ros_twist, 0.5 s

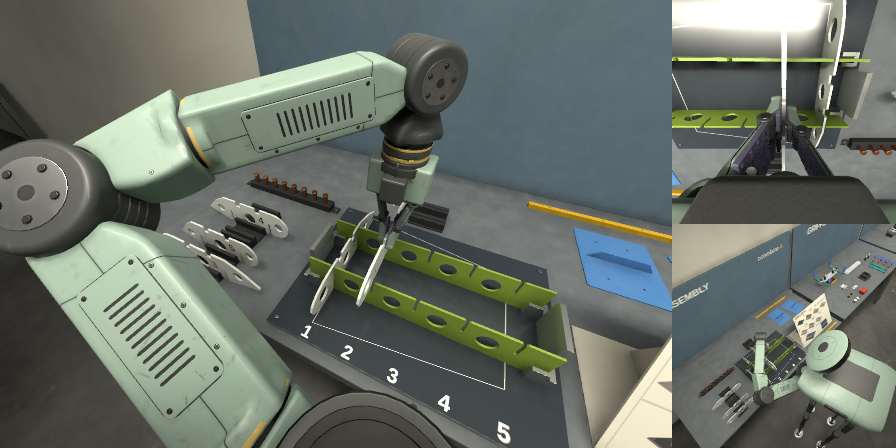R 562 15 139, 0 1 -100, 20 98 0, 4. Base. Head 15 43. Camera 236 22 457, 70 19 -69, 26 -97 0

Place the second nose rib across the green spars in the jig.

twist: {linear: {x: 0.000, y: -0.003, z: -0.046}, angular: {x: 0.00, y: 0.00, z: 0.00}}
gripper: {position: 0.000}
cmd_vel: {linear: {x: 0.000, y: 0.000}, angular: {z: 0.000}}
head: {pan: 0.00, tilt: 0.00}
